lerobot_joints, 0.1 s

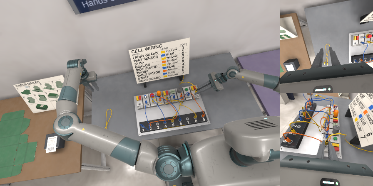R joints 53 48 -72 106 -82 50 -48, 541 -82 84, -1 74 -67, 100 1 0, 14. L joints 120 65 -125 74 -76 86 5, 599 623 278, 0 0 -100, 0 -100 0, 26. Torso joints 776. Base. Camera 29 250 1163, 47 7 -88, -13 -98 -15
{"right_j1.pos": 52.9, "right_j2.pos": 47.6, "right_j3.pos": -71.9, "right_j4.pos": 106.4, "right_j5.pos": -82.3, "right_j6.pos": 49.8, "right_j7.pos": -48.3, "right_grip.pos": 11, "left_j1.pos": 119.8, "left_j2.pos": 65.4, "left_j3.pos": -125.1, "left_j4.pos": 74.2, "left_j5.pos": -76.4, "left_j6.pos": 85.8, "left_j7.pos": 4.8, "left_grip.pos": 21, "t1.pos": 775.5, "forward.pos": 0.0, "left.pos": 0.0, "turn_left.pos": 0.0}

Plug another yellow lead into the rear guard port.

{"right_j1.pos": 52.7, "right_j2.pos": 47.5, "right_j3.pos": -71.9, "right_j4.pos": 106.1, "right_j5.pos": -82.3, "right_j6.pos": 49.7, "right_j7.pos": -48.6, "right_grip.pos": 0, "left_j1.pos": 119.8, "left_j2.pos": 65.4, "left_j3.pos": -125.1, "left_j4.pos": 74.2, "left_j5.pos": -76.4, "left_j6.pos": 85.8, "left_j7.pos": 4.8, "left_grip.pos": 21, "t1.pos": 775.5, "forward.pos": 0.0, "left.pos": 0.0, "turn_left.pos": 0.0}
